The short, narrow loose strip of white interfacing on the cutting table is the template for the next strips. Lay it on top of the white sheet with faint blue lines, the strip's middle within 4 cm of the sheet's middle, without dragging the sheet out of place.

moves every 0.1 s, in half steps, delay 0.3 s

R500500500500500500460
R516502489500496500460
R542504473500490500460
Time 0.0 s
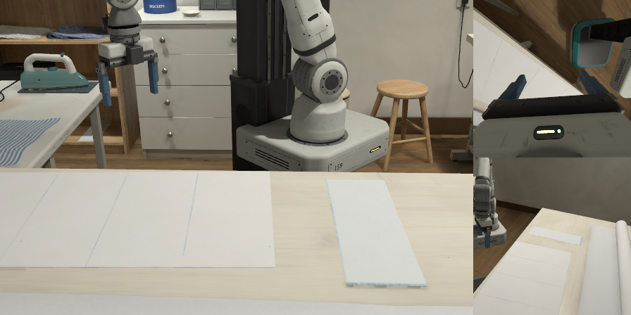C525 R440598539499600500575500566110e520507572

R568504458500484500460
R585506449500482500460
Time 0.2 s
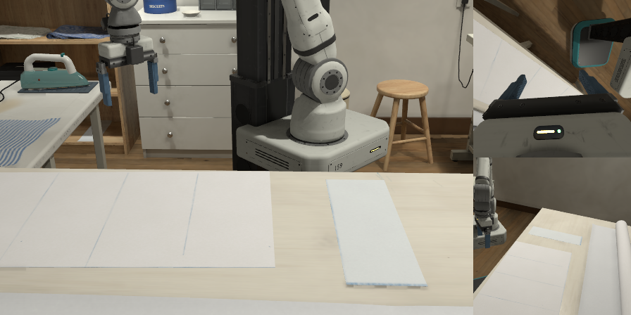C525 R443599537499600500573500568095e521507572

R592506444500484500500
R596506441500484500500
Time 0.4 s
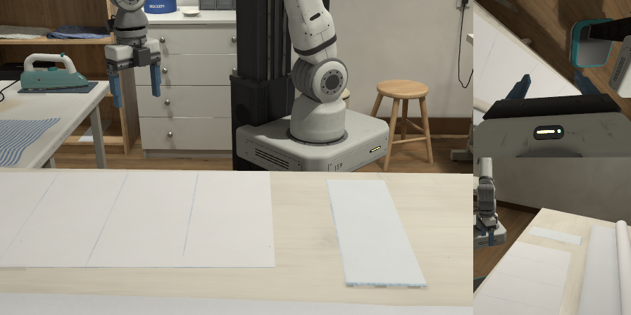C525 R451599532499600500569500573077e525506572

R596508441500482498500
R594508442500482498500
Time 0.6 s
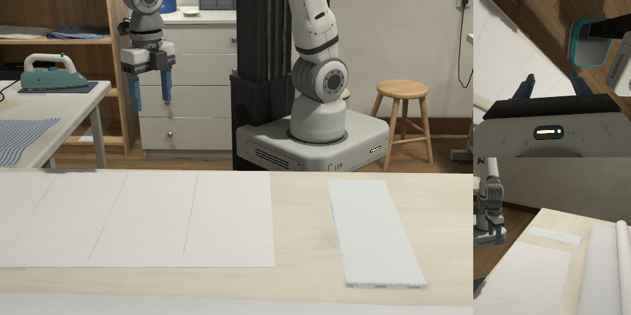C525 R458600528499600500566501576063e531505572

R594508442500484498500
R596508441500484498500
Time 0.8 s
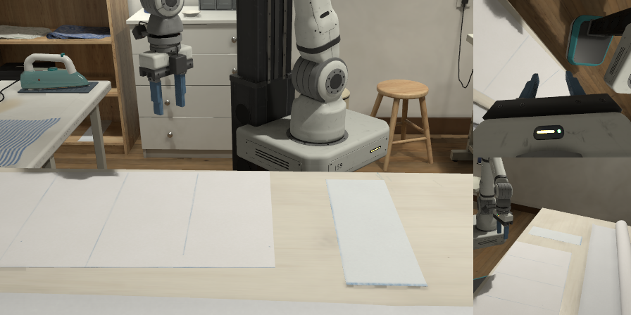C525 R468601522499600500560500580050e535504572

R596508441500484498500
R596508441500484498500
